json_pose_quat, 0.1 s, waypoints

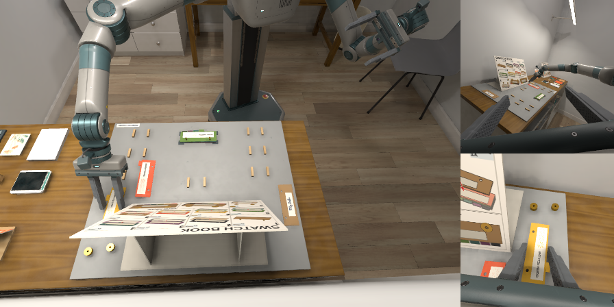R 634 -834 30, 50 -21 -84, -39 -92 0, 47. L 513 98 284, 9 -99 -7, -91 -11 39, 128. Base. Camera 981 -592 722, -47 22 -86, 40 92 2
{"right": {"position": [0.634, -0.834, 0.030], "rotation": [0.057, 0.939, -0.191, 0.279], "gripper": 0.047}, "left": {"position": [0.513, 0.098, 0.284], "rotation": [0.551, 0.629, -0.375, 0.400], "gripper": 0.128}, "base": [0.000, 0.000, 0.000]}

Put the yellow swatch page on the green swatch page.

{"right": {"position": [0.633, -0.834, 0.047], "rotation": [0.057, 0.940, -0.191, 0.276], "gripper": 0.041}, "left": {"position": [0.512, 0.099, 0.284], "rotation": [0.551, 0.628, -0.376, 0.401]}}
